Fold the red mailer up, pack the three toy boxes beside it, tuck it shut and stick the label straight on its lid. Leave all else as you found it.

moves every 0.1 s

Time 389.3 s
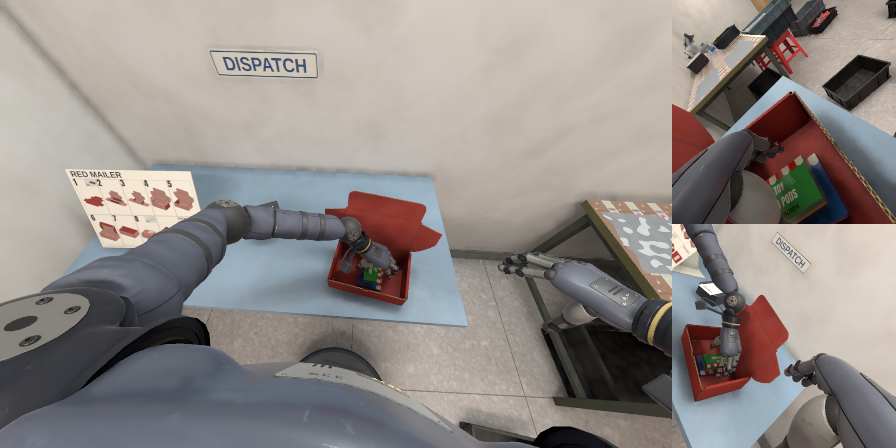C555 R589603284493598520459479589096t515488623i521606624m504607625r488607622l472604602e626529184 L532678327500600500403500526096t515513623i521396625m504394626r487393621l472396602e441594319

L499497500
L499492500
L498487501
L495482503
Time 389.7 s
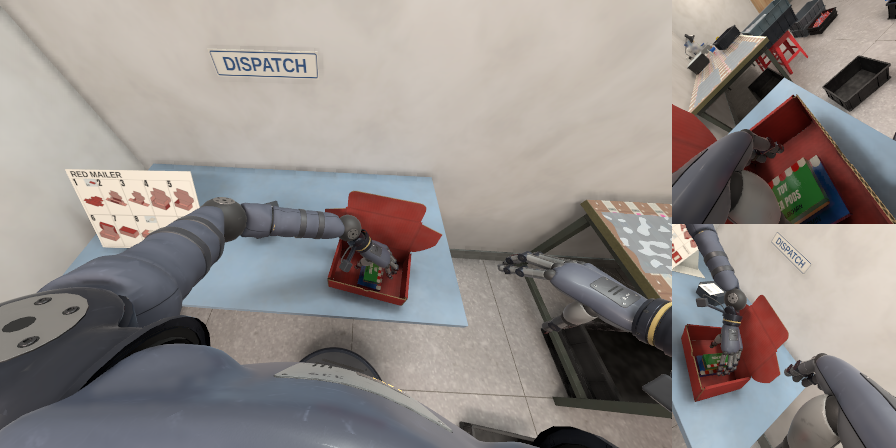C555 R589603284493598520459479589096t515488623i521606624m504607625r488607622l472604602e626529184 L532674327500600500403500526096t515513623i521396625m504394626r487393621l472396602e440593320

L492478503
L487478504
L483481505501500501500
L479486506501500502500
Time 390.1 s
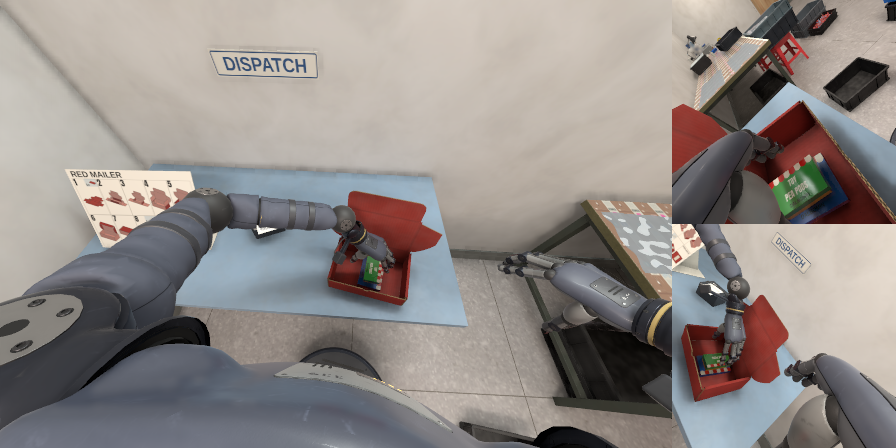C555 R589603284492598520459479589096t515488623i521606624m504607625r488607622l472604602e626529184 L527666329499600501403499526096t515513623i521396625m504394626r487393621l472396602e433588322

L475489506500500503500
L471492507500500504500e479486502
L469493509501500504500
L468495509501500504500
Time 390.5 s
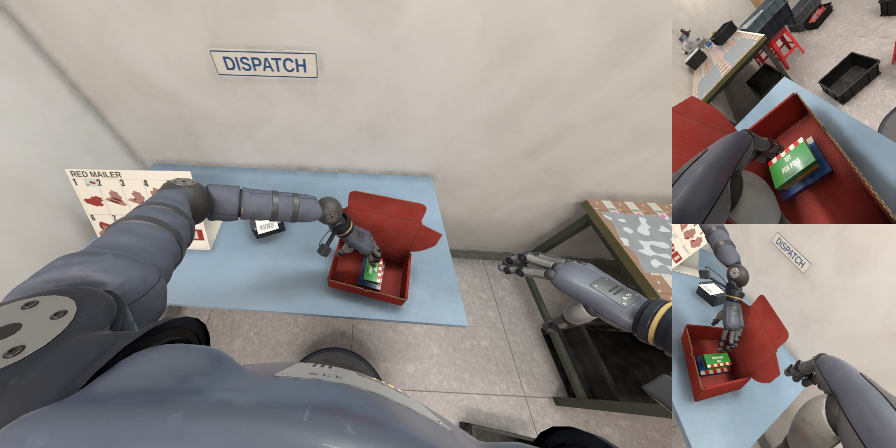C555 R589603284492598520459479589096t515488623i521606624m504607625r488607622l472604602e626529184 L515661332494600502403494525096t515513623i521396625m504394626r487393621l472396602e424582323

L469497508501500504500
L472504507501500504500
L473514507501500505500
L478522505501500505500
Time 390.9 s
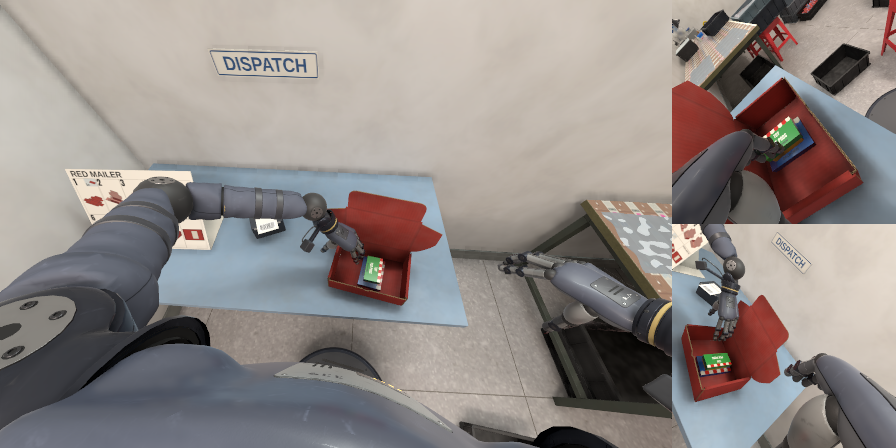C555 R589603284493598520459479589096t515488623i521606624m504607625r488607622l472604602e626529184 L502663335488599503404488525096t515513623i521396625m504394626r487393621l472396602e417580321

L487526504
L495527502500500502500e508510498
L498527500
L500524500
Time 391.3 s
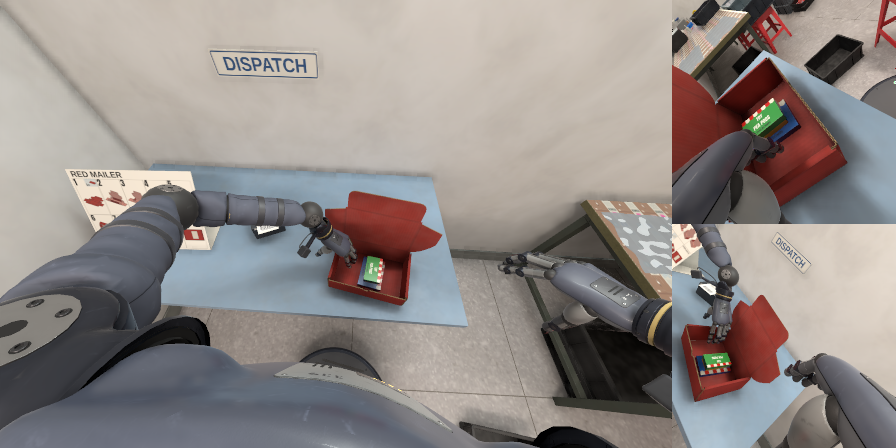C555 R589603284493598520459479589096t515488623i521606624m504607625r488607622l472604602e626529184 L498675337485599504404484525096t515513623i521396625m504394626r487393621l472396602e419585319

L500520499
L501512499
hold
hold
